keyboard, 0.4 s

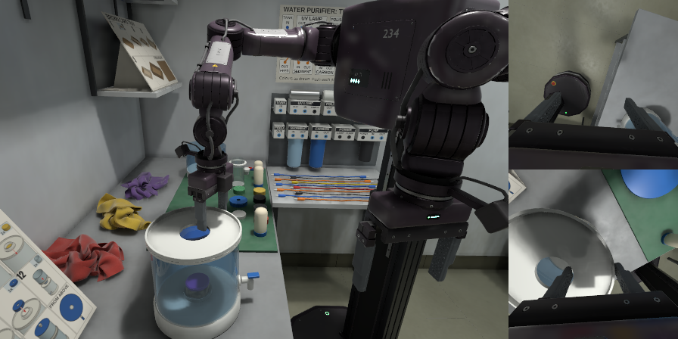R -85 352 589, 0 100 0, 46 0 89, 73. L 210 274 320, 0 100 1, -98 0 -19, 110. Base. Camera 1322, 1 36 93, 100 -3 0

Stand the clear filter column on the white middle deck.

R> r5 z8
